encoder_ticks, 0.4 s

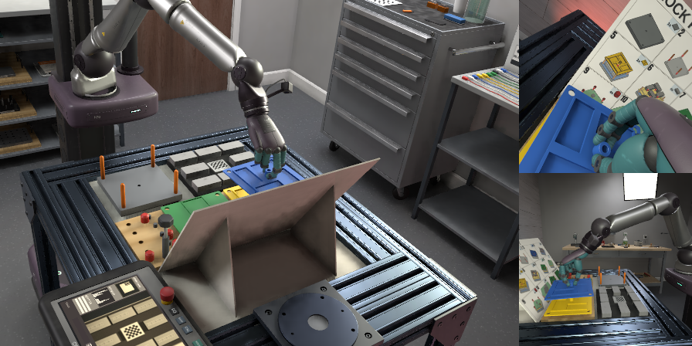R joints -21 43 -2 66 -19 36 33, 711 214 957, 0 0 -100, 100 0 0, 9, tips 15 34 124, 24 56 125, 6 59 125, -10 42 56, -22 42 51. Torso joints 615. Base. Camera 1597 -444 1643, -69 49 -53, 53 84 9
1804,2543,2027,2803,1831,2462,2421,9,15,34,124,24,56,125,6,59,125,-10,42,56,-22,42,51,615,0,0,2048

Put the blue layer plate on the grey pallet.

1822,2484,2030,2865,1836,2455,2403,0,17,50,118,22,48,122,6,51,122,-10,42,56,-21,42,51,615,0,0,2048
